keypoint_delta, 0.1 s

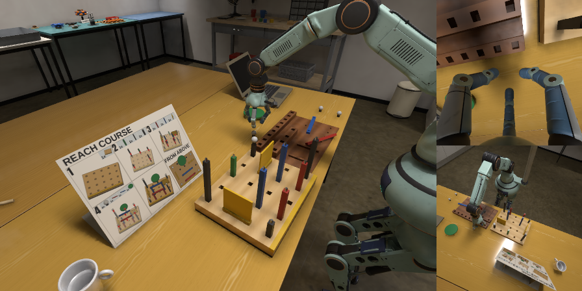R 160 530 925, 2 100 1, -98 3 -20, 41, tips 0 -29 146, 25 14 146, -25 14 147. Base. Camera 1373, -1 58 81, 100 1 0

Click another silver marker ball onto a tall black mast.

R508525540500502501491500498t500501500i500500500m500500500 B500500500
